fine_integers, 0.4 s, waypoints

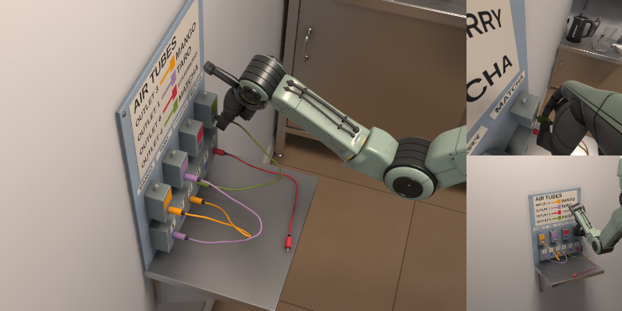R 769 -100 172, 39 23 -89, -3 -96 -26, 0, tips 20 42 128, 25 67 131, 8 54 75, -14 52 67. Camera 421 879 1291, 20 -61 -77, -94 -33 1
76940,-10045,17155,-28308,1160,-5617,0,2014,4205,12823,2527,6707,13134,829,5405,7519,-1380,5189,6721

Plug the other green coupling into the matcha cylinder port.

77402,-10096,17249,-28330,1169,-5614,0,2523,6493,11527,2908,4511,11537,827,5422,7468,-1379,5186,6729
